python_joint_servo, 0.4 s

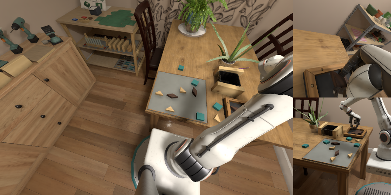R joints 33 28 92 -64 89 91, 461 -419 73, -2 1 -100, -71 -70 0, 14, tips 22 42 176, 22 90 178, 10 64 90, -14 60 80, -31 59 72. Torso joints 377. Base. Camera 7 173 669, 50 14 -85, 27 -96 0
arm.servo_j([0.574, 0.485, 1.598, -1.111, 1.554, 1.581])
arm.gripper.move(0.014)
arm.move_thumb(0.022, 0.042, 0.176)
arm.move_index(0.022, 0.090, 0.178)
arm.move_middle(0.010, 0.064, 0.090)
arm.move_ring(-0.014, 0.060, 0.080)
arm.move_little(-0.031, 0.059, 0.072)
torso.move(0.377)
base.move(0.000, 0.000, 0.000)

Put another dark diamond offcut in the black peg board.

arm.servo_j([0.573, 0.489, 1.602, -1.116, 1.534, 1.603])
arm.gripper.move(0.000)
arm.move_thumb(0.023, 0.061, 0.171)
arm.move_index(0.025, 0.070, 0.172)
arm.move_ring(-0.014, 0.061, 0.079)
arm.move_little(-0.030, 0.059, 0.072)
